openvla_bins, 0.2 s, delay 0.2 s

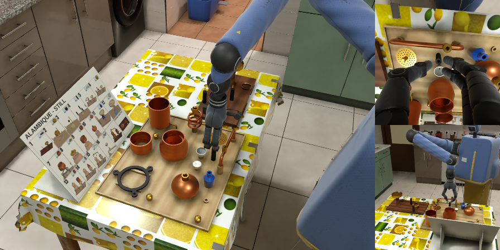R 100 59 1340, 0 74 67, -35 63 -70, 23, tips 0 -23 176, 15 22 178, -15 22 178. Base. Camera 1046, 0 -74 -67

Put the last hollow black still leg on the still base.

128 134 133 128 128 128 38 128 128 128 128 128 128 128 128 128 128 128 128
